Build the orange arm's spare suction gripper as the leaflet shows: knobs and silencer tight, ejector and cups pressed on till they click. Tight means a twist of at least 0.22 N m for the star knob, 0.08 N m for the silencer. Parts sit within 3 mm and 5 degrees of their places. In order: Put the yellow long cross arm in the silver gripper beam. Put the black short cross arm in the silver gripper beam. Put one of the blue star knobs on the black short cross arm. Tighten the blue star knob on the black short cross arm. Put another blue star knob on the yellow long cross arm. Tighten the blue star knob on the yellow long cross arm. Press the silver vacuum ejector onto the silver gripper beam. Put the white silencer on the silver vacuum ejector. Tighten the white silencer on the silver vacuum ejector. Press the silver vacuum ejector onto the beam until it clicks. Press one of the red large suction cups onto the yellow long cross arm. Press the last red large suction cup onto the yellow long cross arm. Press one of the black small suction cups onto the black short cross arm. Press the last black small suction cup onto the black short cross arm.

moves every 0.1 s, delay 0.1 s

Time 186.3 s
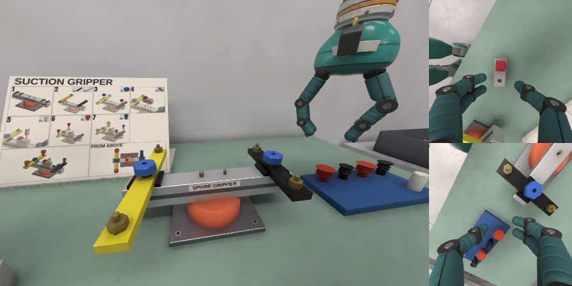C520 R557518314500600500422500563040t500471646i512528647m488528647e626459287 L434537274499600500432500574048t500533646i512468647m488468647e383472220 E476520

R546502504500483500500 L501515499
R545505505500483500500 L500515499500500499500
R545507506500483500500 L500515499
R545508506500483499500 L500514500
R545508505500483499500e504487476 L500514501
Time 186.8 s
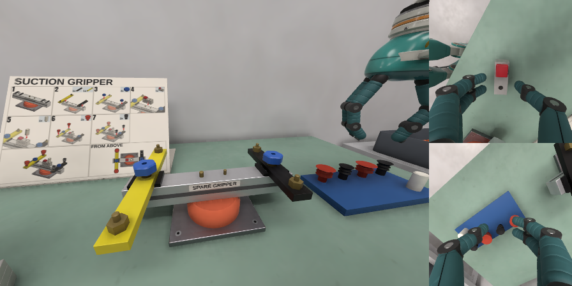C520 R583521317499600500405500533040t500471646i512528647m488528647e635443264 L435545273500600500433501574048t500533646i512468647m488468647e383478220 E476520

R546507505500483500500 L500514500
R546506506500484500500 L500513500
R546507506500484499500 L500510500
R544511506501483500500 L499508500
R536518505501485500500
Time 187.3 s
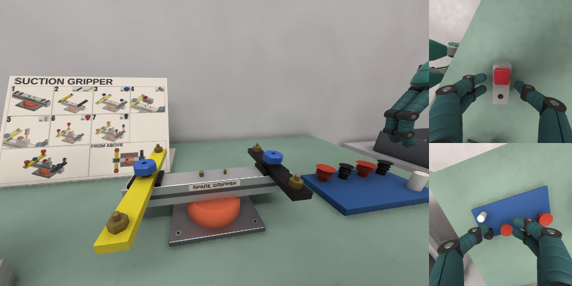C520 R606524320500600499400500506040t500471646i512528647m488528647e635439257 L435551273500600500433501574048t500533646i512468647m488468647e383481220 E476520

R526525503500487499500 L500501500
R515527502500490499500
R509523501500493500500
R504513500
hold
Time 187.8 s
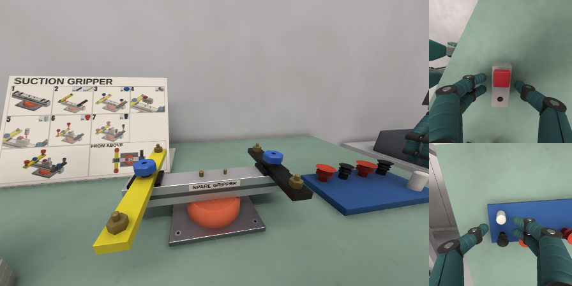C520 R619536321500600500401500484040t500471646i512528647m488528647e636441259 L435552273500600500433501574048t500533646i512468647m488468647e383481220 E476520

hold
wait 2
Lt500495500i500505500m500505500
hold
Lt500495500i500505500m500505500
Lt500495500i500505500m500505500
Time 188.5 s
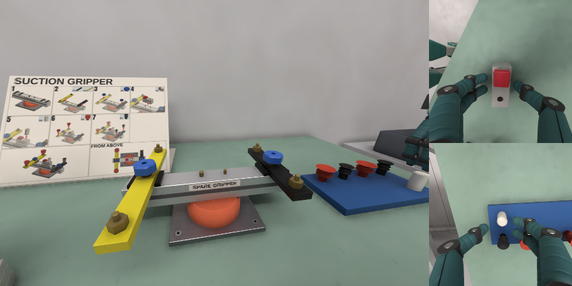C520 R619537321500600500401500484040t500471646i512528647m488528647e636441259 L435552273500600500433500574042t500530646i512471647m488471647e383481220 E476520

Lt500495500i500505500m500505500
Lt500495500i500505500m500505500
Lt500495500i500505500m500505500
Lt500495500i500505500m500505500
Lt500499500i500505500m500505500
